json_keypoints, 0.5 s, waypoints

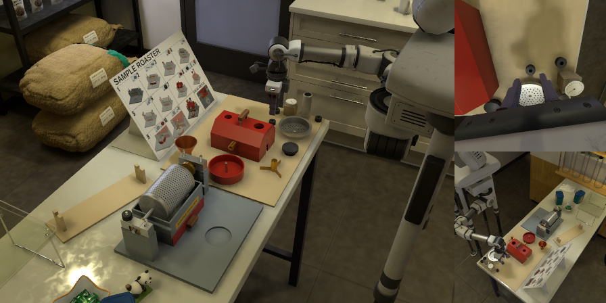R 676 -226 77, 0 0 -100, 26 -96 0, 38. Base. Camera 73 991 947, 43 -66 -62, -84 -55 0
{"arm": {"points": [675.8, -226.3, 197.4, 668.0, -197.7, 77.5, 683.3, -253.9, 77.3]}, "base": [0.0, 0.0, 0.000]}

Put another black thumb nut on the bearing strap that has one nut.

{"arm": {"points": [678.3, -225.5, 143.6, 670.2, -197.9, 23.5, 685.4, -254.1, 23.7]}, "base": [0.2, 0.0, 0.000]}
